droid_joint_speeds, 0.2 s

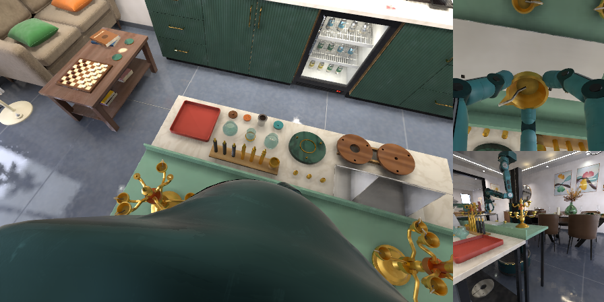R joints 28 -13 118 -44 -99 -106, 231 -175 945, -7 -3 -100, 38 92 -5, 40, tips 0 -28 152, 23 14 152, -25 15 152. Torso joints 844. Base. Camera 91 18 1719, 44 13 -89, 28 -96 0

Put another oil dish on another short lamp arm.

[-0.52, -0.08, 0.24, 0.04, -0.11, -0.18, 0.83, 0.000, 0.000, 0.000, 0.000, 0.000, 0.000, 0.000, 0.000, 0.000, 0.000, 0.000, 0.000, 0.00]
